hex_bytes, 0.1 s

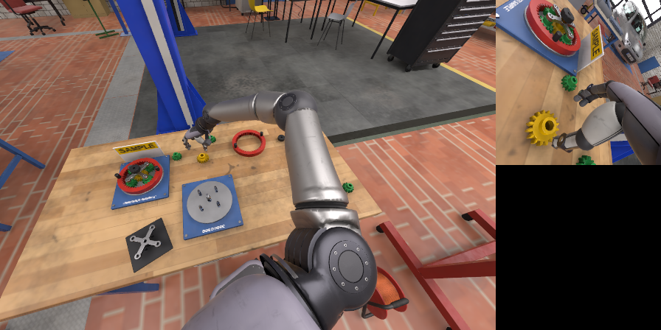R -213 527 469, 0 100 0, -98 0 19, 61, tips 13 2 104, 20 74 105, 5 76 105, -8 34 55. Base. Head -35 54. Camera 590, 0 81 59, 100 0 0

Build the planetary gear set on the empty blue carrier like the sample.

8008008008008008005398018538038007E38008007E1800800800800800800800800800
